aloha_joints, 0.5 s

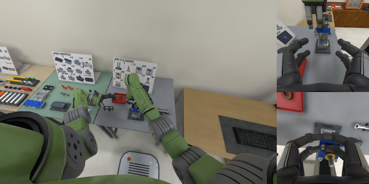R joints -36 17 41 44 135 128 -109, 500 108 148, -1 0 -100, 17 -99 0, 0, tips 18 -7 130, 18 4 130, -18 11 131, -18 -12 131. L joints 39 18 37 14 134 -165 41, 461 259 159, 0 -97 -26, -100 0 0, 72, tips 18 44 147, 18 -44 147, -18 -43 147, -18 44 146. Torso joints 826. Base. Camera 106 14 843, 58 8 -81, 14 -99 0
[0.673, 0.317, 0.653, 0.244, 2.344, -2.879, 0.722, 0.57, 0.018, 0.044, 0.147, 0.018, -0.044, 0.147, -0.018, -0.043, 0.147, -0.018, 0.044, 0.146, -0.627, 0.295, 0.723, 0.761, 2.352, 2.229, -1.907, 0.00, 0.018, -0.007, 0.130, 0.018, 0.004, 0.130, -0.018, 0.011, 0.131, -0.018, -0.012, 0.131, 0.826, 0.000, 0.000, 0.000]

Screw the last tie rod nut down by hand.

[0.673, 0.319, 0.650, 0.245, 2.343, -2.878, 0.722, 0.57, 0.018, 0.044, 0.147, 0.018, -0.044, 0.147, -0.018, -0.044, 0.147, -0.018, 0.044, 0.147, -0.625, 0.291, 0.712, 0.781, 2.349, 2.228, -1.813, 0.00, 0.018, -0.011, 0.130, 0.018, 0.009, 0.129, -0.018, 0.009, 0.129, -0.018, -0.010, 0.129, 0.826, 0.000, 0.000, 0.000]
